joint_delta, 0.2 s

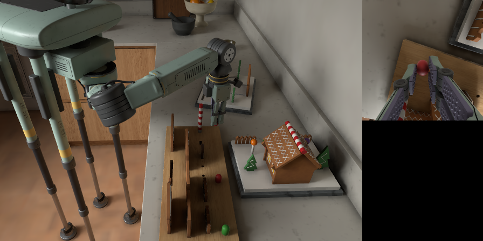R joints 43 112 -73 108 -64 98 20, 642 123 92, 0 0 -100, 77 -64 0, 18. Torso joints 618. Base. Camera 977 -648 682, -43 69 -59, 85 53 0

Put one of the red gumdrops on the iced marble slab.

R424523496478520497617497 B500500500
